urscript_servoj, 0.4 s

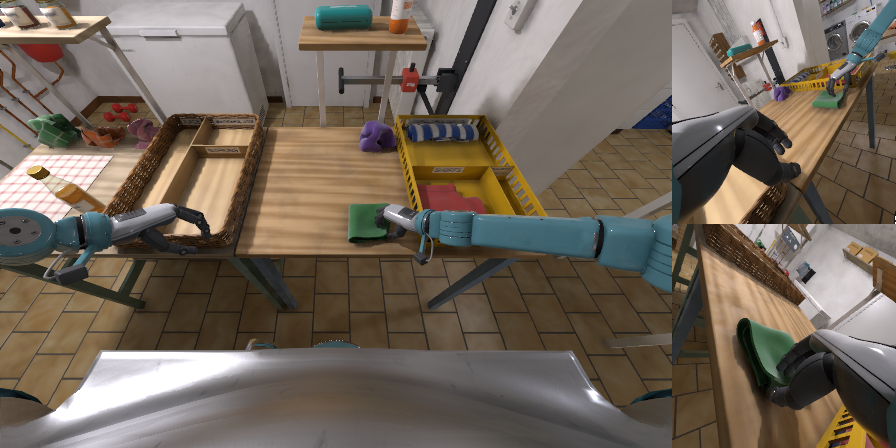R joints 67 50 -103 105 12 -23 61, 467 -145 24, 16 14 -98, 74 64 21, 28, tips 15 26 125, 21 68 125, 5 70 126. L joints 67 96 -91 125 123 -20 -33, 353 295 162, -2 -40 -92, -84 50 -20, 25, tips 15 -27 124, 21 -67 126, 4 -67 126. Torso joints 341. Base. Head 0 57. Camera 126 0 583, 54 0 -84, 0 -100 0
servoj([1.1710, 0.8808, -1.7942, 1.8308, 0.2178, -0.4063, 1.0650]) # right
rq_move(180) # right
set_thumb([0.015, 0.026, 0.125]) # right
set_index([0.021, 0.068, 0.125]) # right
set_middle([0.005, 0.070, 0.126]) # right
servoj([1.1745, 1.6819, -1.5921, 2.1807, 2.1545, -0.3527, -0.5800]) # left
rq_move(190) # left
set_thumb([0.015, -0.027, 0.124]) # left
set_index([0.021, -0.067, 0.126]) # left
set_middle([0.004, -0.067, 0.126]) # left
set_torso([0.341])
set_base([0.000, 0.000, 0.0000])
set_head([0.0008, 1.0002])

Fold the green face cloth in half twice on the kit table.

servoj([1.3604, 0.8449, -1.9579, 1.8478, 0.4645, -0.4520, 0.9662]) # right
rq_move(137) # right
set_thumb([0.015, 0.017, 0.124]) # right
set_index([0.022, 0.080, 0.125]) # right
set_middle([0.004, 0.078, 0.125]) # right
servoj([1.1741, 1.6822, -1.5911, 2.1821, 2.1517, -0.3525, -0.5766]) # left
set_thumb([0.015, -0.028, 0.124]) # left
set_middle([0.004, -0.066, 0.125]) # left
set_base([0.000, 0.000, -0.0001])
